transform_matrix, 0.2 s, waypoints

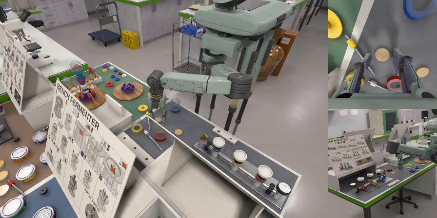R 622 -60 32, 0 0 -100, -50 87 0, 56. Base. Camera 1098 486 729, -52 -54 -66, -71 70 -2
matrix: -0.866 -0.500 -0.003 0.622 -0.500 0.866 0.000 -0.060 0.003 0.002 -1.000 0.032; gripper: 0.056
base: 0.000 0.000 0.000

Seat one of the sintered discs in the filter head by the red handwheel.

matrix: -0.873 -0.488 -0.002 0.622 -0.488 0.873 0.004 -0.060 0.000 0.004 -1.000 0.022
base: -0.001 0.000 0.000
